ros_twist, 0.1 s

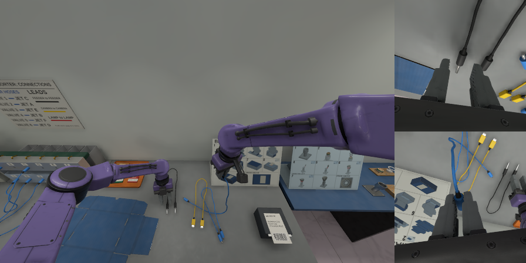R 443 -95 334, 10 5 -99, -46 89 0, 13. L 466 170 47, -37 -7 -93, 19 -98 0, 32. Base. Head 0 38. Camera 137 0 786, 79 0 -62, 0 -100 0

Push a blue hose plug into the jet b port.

right_twist: {linear: {x: -0.001, y: -0.002, z: 0.012}, angular: {x: 0.00, y: 0.00, z: 0.00}}
right_gripper: {position: 0.000}
left_twist: {linear: {x: -0.005, y: -0.003, z: -0.020}, angular: {x: 0.00, y: 0.03, z: -0.12}}
left_gripper: {position: 0.030}
cmd_vel: {linear: {x: 0.000, y: 0.000}, angular: {z: 0.00}}
head: {pan: 0.00, tilt: 0.00}
